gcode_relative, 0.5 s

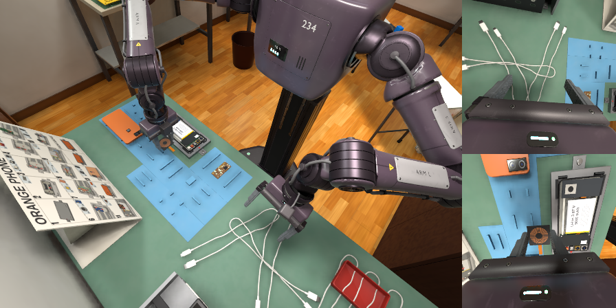R 458 -207 57, 1 0 -100, -100 -2 -1, 45. L 451 223 126, 39 -15 -91, -3 -99 15, 110. Base. Camera 677 269 719, -43 -35 -83, -69 72 6

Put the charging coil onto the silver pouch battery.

T1 G91 G1 X-84.8 Y-25.1 Z-4.5 A0.0 B0.0 C0.0 S35.8
T2 G91 G1 X-0.1 Y-0.5 Z0.1
